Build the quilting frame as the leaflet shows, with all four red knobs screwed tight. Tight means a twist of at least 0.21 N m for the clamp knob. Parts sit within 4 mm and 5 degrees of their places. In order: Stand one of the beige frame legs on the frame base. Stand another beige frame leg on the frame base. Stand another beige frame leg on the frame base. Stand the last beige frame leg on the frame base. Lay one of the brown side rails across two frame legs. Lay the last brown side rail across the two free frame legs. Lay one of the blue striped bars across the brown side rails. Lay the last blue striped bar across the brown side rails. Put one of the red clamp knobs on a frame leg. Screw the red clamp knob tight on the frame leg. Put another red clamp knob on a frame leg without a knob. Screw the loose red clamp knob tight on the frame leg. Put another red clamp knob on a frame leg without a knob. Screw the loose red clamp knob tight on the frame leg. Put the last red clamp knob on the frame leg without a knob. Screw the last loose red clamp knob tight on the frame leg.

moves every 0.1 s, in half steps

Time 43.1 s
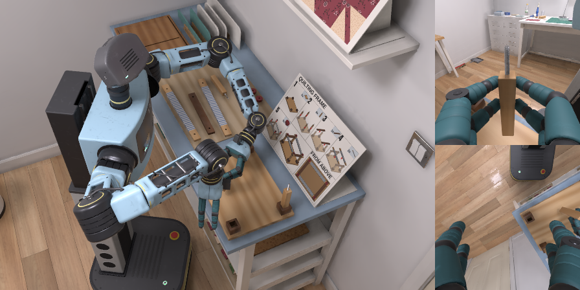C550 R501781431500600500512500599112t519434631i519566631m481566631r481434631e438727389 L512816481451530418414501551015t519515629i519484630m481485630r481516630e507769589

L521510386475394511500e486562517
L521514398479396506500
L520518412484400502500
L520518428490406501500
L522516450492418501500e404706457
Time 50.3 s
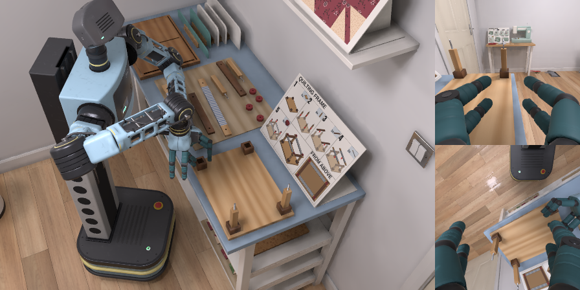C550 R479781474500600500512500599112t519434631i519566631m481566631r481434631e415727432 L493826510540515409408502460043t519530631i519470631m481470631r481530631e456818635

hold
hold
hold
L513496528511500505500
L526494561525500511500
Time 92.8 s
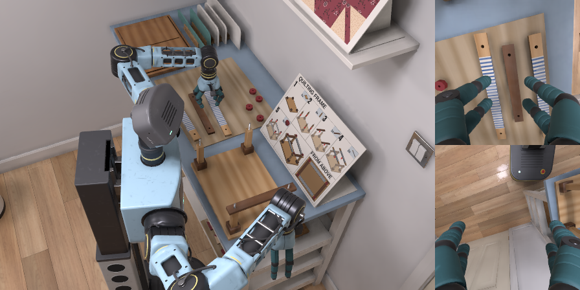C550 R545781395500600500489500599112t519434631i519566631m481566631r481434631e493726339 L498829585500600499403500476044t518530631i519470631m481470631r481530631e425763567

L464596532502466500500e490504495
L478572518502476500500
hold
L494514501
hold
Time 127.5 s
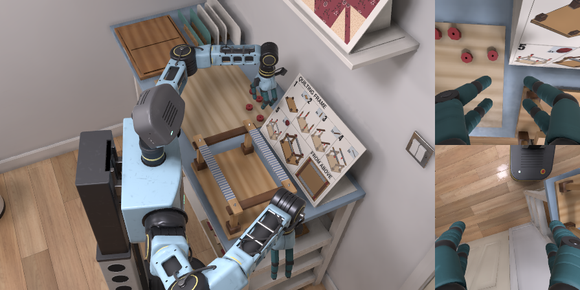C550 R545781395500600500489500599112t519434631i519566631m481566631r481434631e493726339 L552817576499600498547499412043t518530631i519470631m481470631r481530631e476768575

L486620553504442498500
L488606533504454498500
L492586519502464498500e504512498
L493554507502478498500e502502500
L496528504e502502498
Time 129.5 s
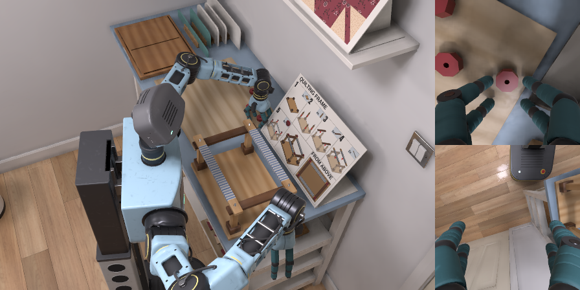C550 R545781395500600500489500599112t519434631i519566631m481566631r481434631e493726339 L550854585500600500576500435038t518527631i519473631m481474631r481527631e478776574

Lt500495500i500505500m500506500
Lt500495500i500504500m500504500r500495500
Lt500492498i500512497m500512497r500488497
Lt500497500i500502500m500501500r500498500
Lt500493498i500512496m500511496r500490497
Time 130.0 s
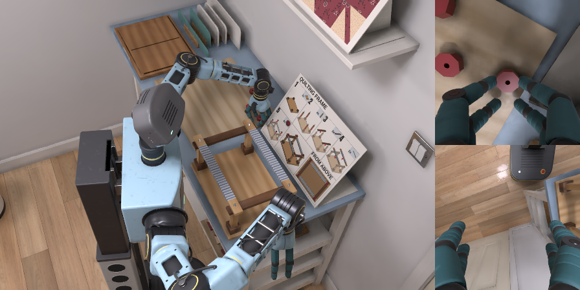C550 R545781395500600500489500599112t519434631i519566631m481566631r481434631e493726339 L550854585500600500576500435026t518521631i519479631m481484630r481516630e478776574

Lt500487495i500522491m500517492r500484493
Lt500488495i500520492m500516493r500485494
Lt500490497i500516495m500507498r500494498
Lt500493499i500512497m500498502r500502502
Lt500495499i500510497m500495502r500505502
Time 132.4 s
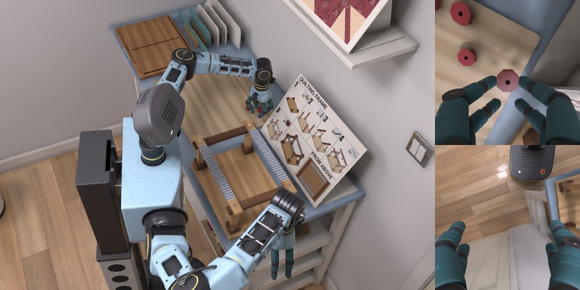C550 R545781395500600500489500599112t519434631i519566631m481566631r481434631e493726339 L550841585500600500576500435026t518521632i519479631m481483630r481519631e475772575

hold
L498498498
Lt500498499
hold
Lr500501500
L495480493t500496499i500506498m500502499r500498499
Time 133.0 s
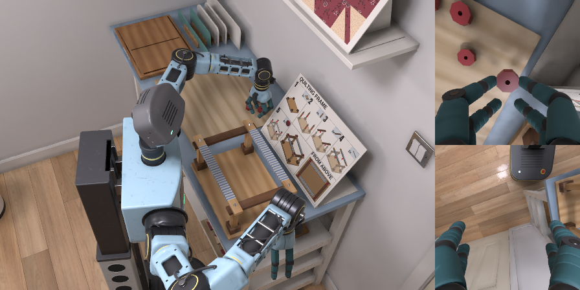C550 R545781395500600500489500599112t519434631i519566631m481566631r481434631e493726339 L550841584500600500576500435026t518521631i519479631m481484630r481518631e475772575

L492448485500504500500t500494499i500509498m500505499r500495499
L485412468500508500500i500510497m500506498r500494498
L477382449500510500500
L467370430500512500500t500495499i500508498m500501500r500499499
L457372411500514502500t500496499i500506499m500498501r500502501
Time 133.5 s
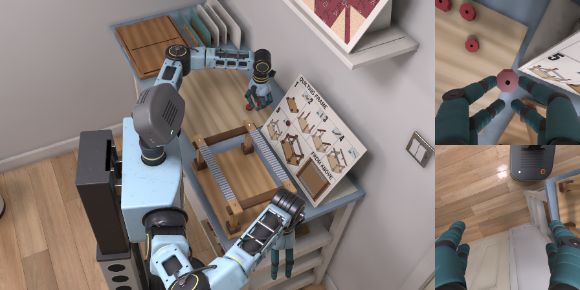C550 R545781395500600500489500599112t519434631i519566631m481566631r481434631e493726339 L548826579501600500574499432025t518521631i519479631m481489629r481513629e470768576

L449388392500518502500t500497499i500505499m500496501r500503501
L443410375500518502500i500505499m500496501r500504501
L438438366500520502500t500498499i500504499
L435466360500522504500m500498501r500503501
L438490370498520504500m500498501
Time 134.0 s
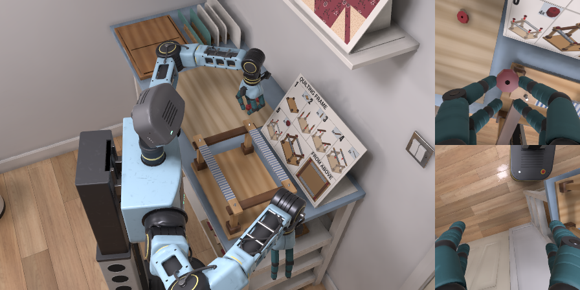C550 R545781395500600500489500599112t519434631i519566631m481566631r481434631e493726339 L536806553501600502563500423026t518521631i519479631m481485630r481517630e464765577

L447506392498518504500i500505498m500500501r500499500
L464512424496514502500t500496499i500507498m500502499r500498499
L478510457
L490504483498504502500
hold
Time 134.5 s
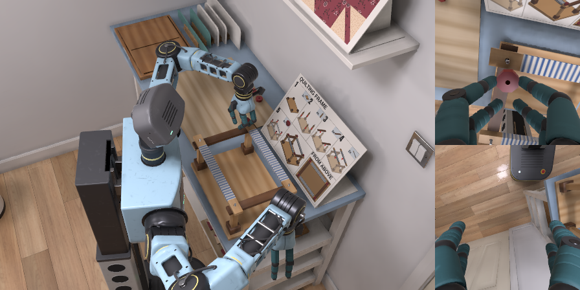C550 R545781395500600500489500599112t519434631i519566631m481566631r481434631e493726339 L529807537501600501556500417026t518521631i519479631m481486630r481516630e464766577

Lt500495499i500507498m500501500r500498500
Li500508498m500502500
L500500500
L508504505498500500500i500507498m500501500
L515508512t500496499i500506498m500498500r500501500
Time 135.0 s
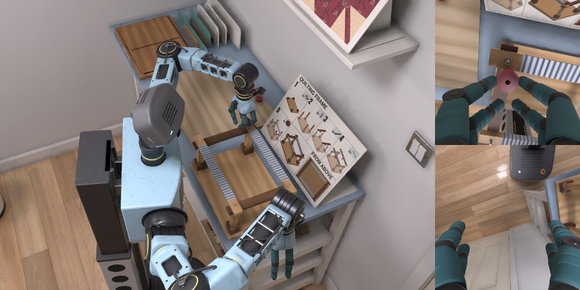C550 R545781395500600500489500599112t519434631i519566631m481566631r481434631e493726339 L530808538500600500556500417025t518521631i519479631m481488629r481514630e465766576

L521512514t500497500i500505499m500497501r500503501
L521514514i500504499m500497501
L515516510t500498500m500497501r500503501
L507516507i500504499
L502516502i500503499r500502500
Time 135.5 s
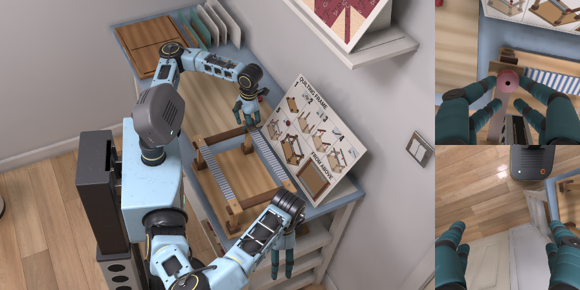C550 R545781395500600500489500599112t519434631i519566631m481566631r481434631e493726339 L533811540500600500556500417026t518521632i519479631m481484630r481517631e467766576

L498514500
L498510500m500499500
hold
Lt500498499
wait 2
Lt500497499i500505499m500501500r500499500
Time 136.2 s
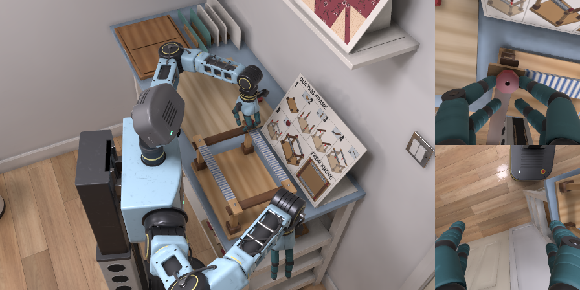C550 R545781395500600500489500599112t519434631i519566631m481566631r481434631e493726339 L533813540500600500556500417026t518521631i519479631m481483631r481518630e466767576

L498500504500526500500t500495499i500508498m500505499r500495499
L495500510500572500500t500494498i500509497m500506498r500494498
L494500517500616500500i500509498
L494498521500640500500t500496499i500507499m500501500r500499500
L500498522500646500500t500497500i500506499m500498501r500502501
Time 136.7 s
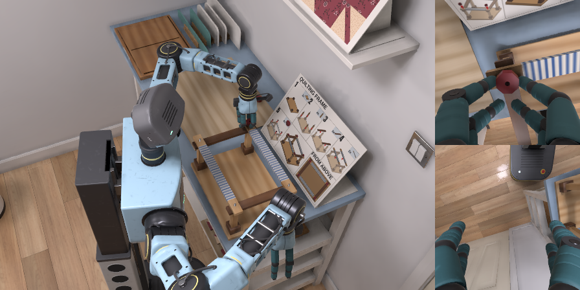C550 R545781395500600500489500599112t519434631i519566631m481566631r481434631e493726339 L533813543500600500506500400025t518520631i519479631m481488629r481513629e465767576

L504500523500648500500t500498500i500505499m500497501r500504501
L510500521500648500500i500504499m500497501
L514500518500650500500m500497501r500503501
L519500514500650500500
L519500508500650500500t500498499i500503499m500498500
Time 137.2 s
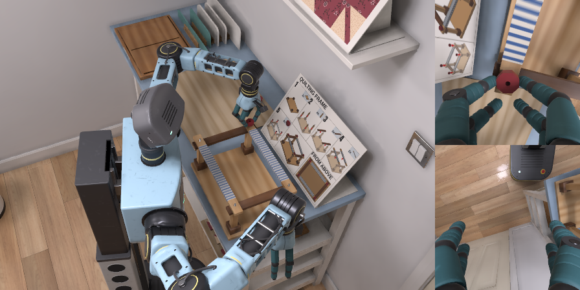C550 R545781395500600500489500599112t519434631i519566631m481566631r481434631e493726339 L535813547499600500415499448026t519521631i519479631m481485630r481517630e465767576

L522500504500648498500r500501500
L522500498498648498500
L521498494500648500500t500497499i500504499e524502499
L519498488500650500500t500494499i500508498m500504499r500496499e526500499
L518498486500650498500t500492498i500511497m500508498r500492498
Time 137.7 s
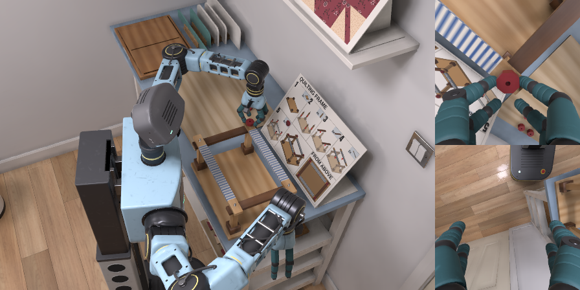C550 R545781395500600500489500599112t519434631i519566631m481566631r481434631e493726339 L540813547500600500414500551026t519521631i519479631m481484630r481518630e470768576

L514498481500650498500i500512496m500508497r500492497
L509498477500648498500t500493498i500510497m500504499r500496499
L505498476500648500500t500495499i500508498m500499500r500501500
L499498474500648500500t500496499i500506498m500496501r500504501
L495498475500648500500i500505499m500495502r500505502
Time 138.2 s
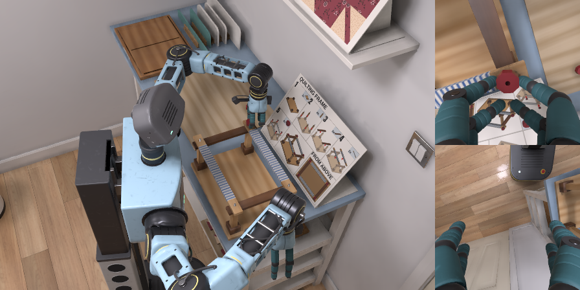C550 R545781395500600500489500599112t519434631i519566631m481566631r481434631e493726339 L542813543500600500505500600025t519521631i519479631m481489629r481512629e474769575

L488498477500650498500t500497500i500504499
L484498478500650500500m500497501r500504501
L480498484500650500500t499498500i501504499m500497501e494494503
L477498487500648500500e490490503
L477498491500648500500i501503499
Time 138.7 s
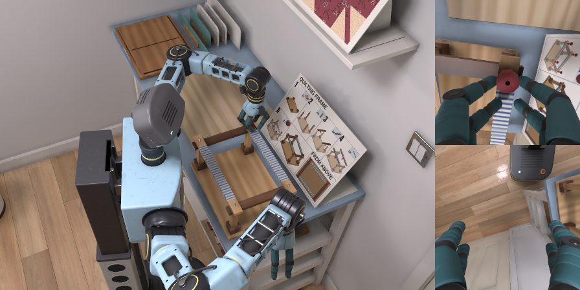C550 R545781395500600500489500599112t519434631i519566631m481566631r481434631e493726339 L539813539500600500591500542026t519521632i519479632m481484630r481518630e473768575

L474500497500648500500t500498499i501503499
L478500500500624500500t500499499i500502499
L484500500500578500500t501500500i500501500m500501500
Lt500502500i500498500m500498500r500502500
Lt500504500i500496500m500496500r500504500
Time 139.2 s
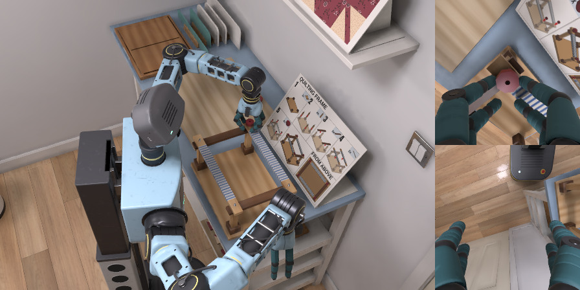C550 R545781395500600500489500599112t519434631i519566631m481566631r481434631e493726339 L536813539500600500594500467028t519522632i519478632m481484631r481518630e470768576

Lt500509500i500491500m500488500r500509500
Lt500507500i500493500r500509501
Lt500504500i500496500
Lm500496500
L502498498500474500500r500502500
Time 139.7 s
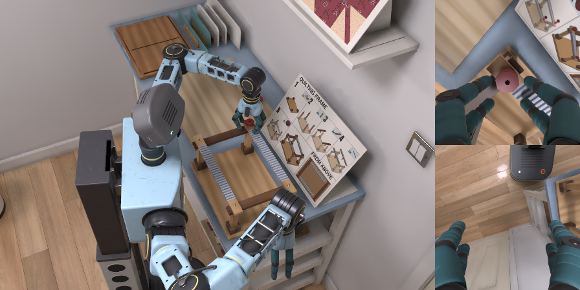C550 R545781395500600500489500599112t519434631i519566631m481566631r481434631e493726339 L536813539500600500594500466043t519530631i519471632m481473631r481527631e470768576

L510498497500430500500t500499500
L518498500500386500500r500501500
L522498502500362500500m500499500
L521500506500354500500
L517500510500354500500
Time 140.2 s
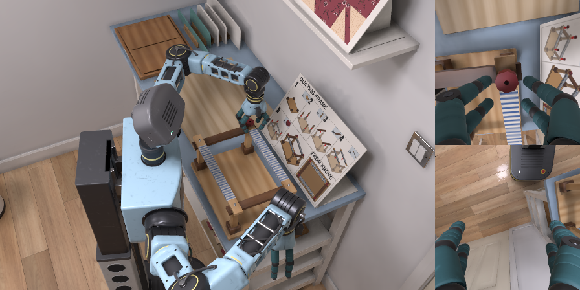C550 R545781395500600500489500599112t519434631i519566631m481566631r481434631e493726339 L539813539500600500592500539042t519529632i519471632m481471631r481529631e473769575

L515500514500352500500
L512498517500352500500
L508498521500352500500e500494502
L504500523502354500500
L498498522502354500500
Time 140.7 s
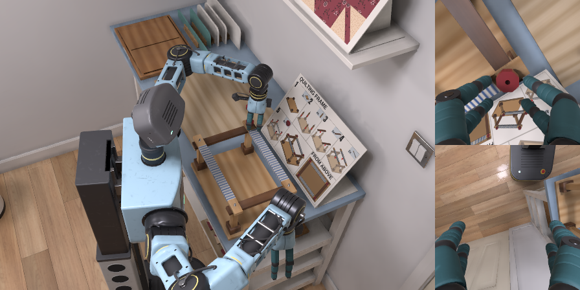C550 R545781395500600500489500599112t519434631i519566631m481566631r481434631e493726339 L542813543500600499509501600042t519529632i519471632m481471631r481529631e474768575

L492498521500354500500
L490498517500378500500
L493500511500424500500
L496500504500466500500
hold
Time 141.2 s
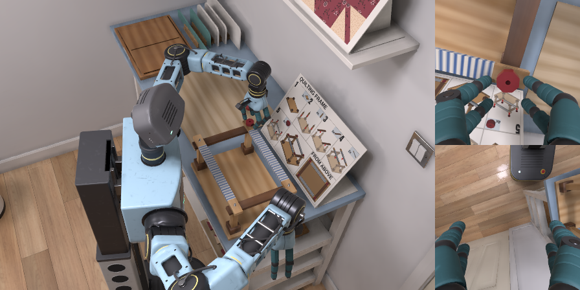C550 R545781395500600500489500599112t519434631i519566631m481566631r481434631e493726339 L541813546500600500439500579042t519529632i519471632m481471631r481529631e471768576

hold
L498498500
hold
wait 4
L491498505500452500500
L485498510502402500500
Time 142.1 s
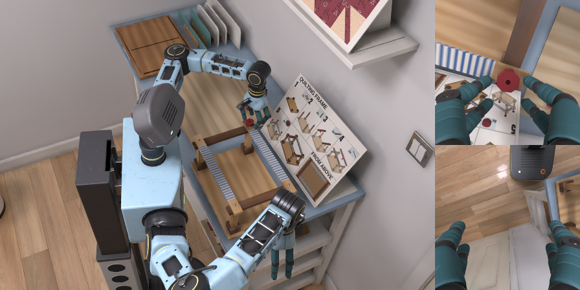C550 R545781395500600500489500599112t519434631i519566631m481566631r481434631e493726339 L541813547500600500429500570042t519529632i519471632m481471631r481529631e471768576

L477498512502364500500
L475498507500352500500
L474498503500350500500
L474498497500348500500
L475500493500348500500
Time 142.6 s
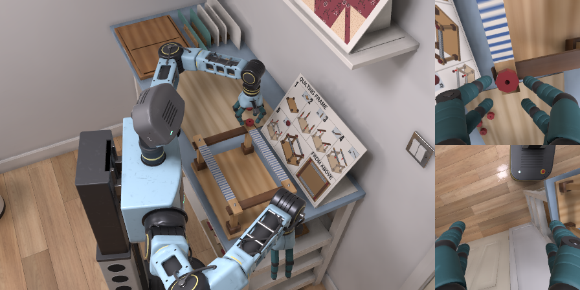C550 R545781395500600500489500599112t519434631i519566631m481566631r481434631e493726339 L536813548500600500404500470042t519529632i519471632m481471631r481529631e466767576

L477500487500348500500
L482498484500350500500
L484498480500350500500
L488498477500350500500
L495500475500348500500
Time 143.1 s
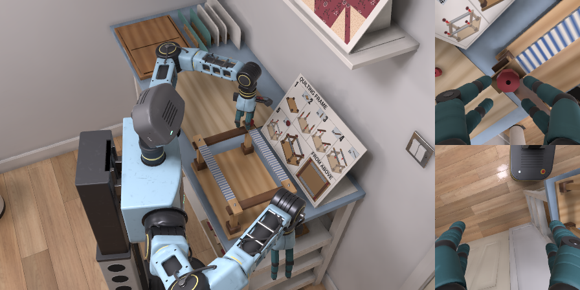C550 R545781395500600500489500599112t519434631i519566631m481566631r481434631e493726339 L533813544500600500483500401042t519529632i519471632m481471631r481529631e464767577

L501500476500348500500
L504500478500356500500e518500498
L502498484500398500500
L501498490500446500500
hold
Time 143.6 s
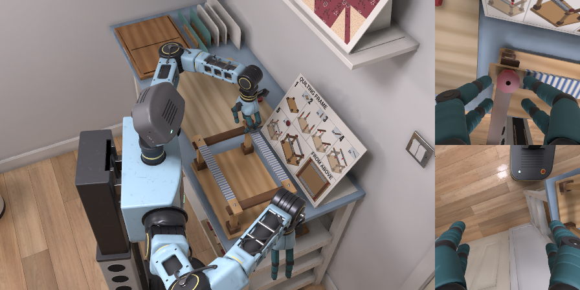C550 R545781395500600500489500599112t519434631i519566631m481566631r481434631e493725339 L533813541500600500557500418042t519529632i519471632m481471631r481529631e466767576

hold
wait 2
L498500500t500494500i500506500m500510501r500495500
L498500498500504498500
Lt500494499i500506499m500505500r500495500
L496500500500510500500t500494500i500506500m500504500r500495500
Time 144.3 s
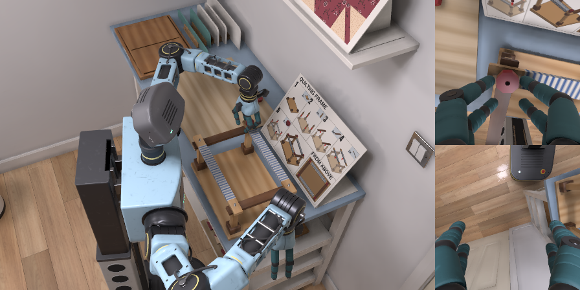C550 R545781395500600500489500599112t519434631i519566631m481566631r481434631e493725339 L534813541500600500556500417032t519523631i519476631m481479632r481524631e466767576

L493500507500548500500i500505500r500495500
L493500513500594500500t500493498i500511497m500513496r500489497
L494500519500630500500t500485494i500523490m500524490r500478491
L496500522500646500500t500482492i500528487m500527487r500476489
L501498524500650500500t500487495i500521492m500513494r500488495
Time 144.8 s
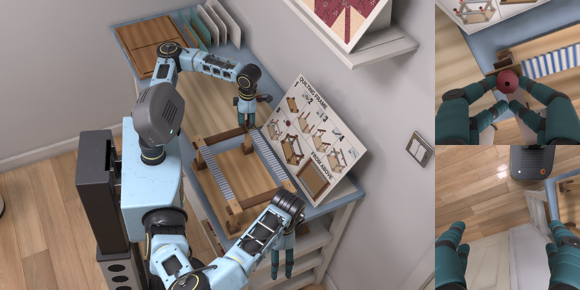C550 R545781395500600500489500599112t519434631i519566631m481566631r481434631e493725338 L533813543500600500496500400024t519519631i519480631m481496626r481507626e464766577

L506498523500650500500t500491497i500516494m500501500r500499500
L512498519500648498500t500494498i500511496m500497502r500503502
L514498516500648498500t500495499i500509497m500495502r500505502
L519498510500650498500t500496499i500507498m500494502r500506502
L519498506502650500500i500506498
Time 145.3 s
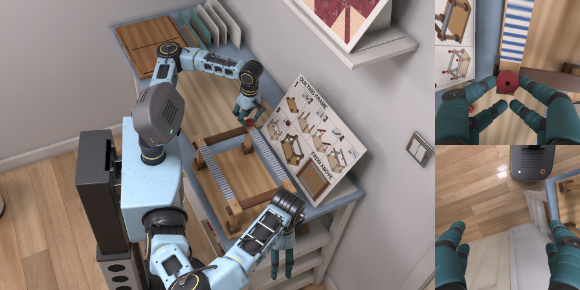C550 R545781395500600500489500599112t519434631i519566631m481566631r481434631e493725338 L535813547500600500410500457025t519521631i519479631m481492628r481512628e465767576

L522498502502650500500i500507498
L523498496502648500500t499494498i500510497m500502500r500499500
L521498492500648500500t499492497i500513496m500505498r500496498e524506499
L518498486500650500500t499491497i500514495m500506498r500494498e525504497
L514498483500650500500t500490497i500516495m500506498r500494498e523502496
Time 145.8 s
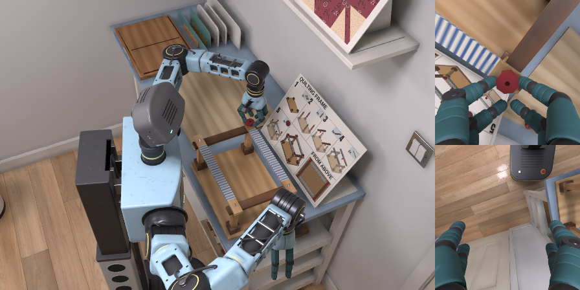C550 R545781395500600500489500599112t519434631i519566631m481566631r481434631e493725338 L540813547500600500420500560025t518520630i519479631m481493627r481511628e470768576

L510498479500650500500
L507498477500648500500t500491498i500514496m500501500r500499500
L503498474500648500500t500492498i500513496m500499500r500501500
L497498475500648500500t500493498i500511497m500497501r500502501
L492498477500650500500t500495499i500508498m500496502r500504502
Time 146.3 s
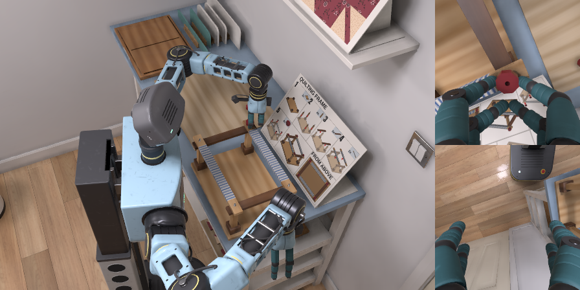C550 R545781395500600500489500599112t519434631i519566631m481566631r481434631e493725338 L542813542500600500516500599025t519520631i519479631m481494627r481510628e474770575

L486498478500650500500t500496499i500507498m500495502r500505502
L484498480500650500500i500506498m500495502r500505502
L480498484500648500500t500497499i500505498m500495501r500505501
L477498489500648500500i500505499
L475498493500648500500t500496499i500507498m500499500r500501500
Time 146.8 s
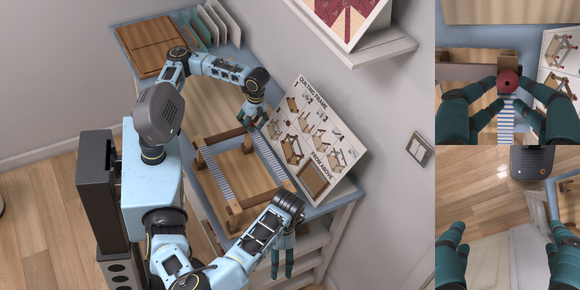C550 R545781395500600500489500599112t519434631i519566631m481566631r481434631e493725338 L539813539500600500595500532026t519521631i519478631m481488629r481516630e473770575

L474498499500642500500m500502499r500498499
L482498500500602500500t500499500i500502500m500501500r500499500
Lt500501500i500499500m500499500r500501500
L494498499500518500500t500503500i500496500m500496501r500504501
Lt500505500i500495500m500494501r500506501
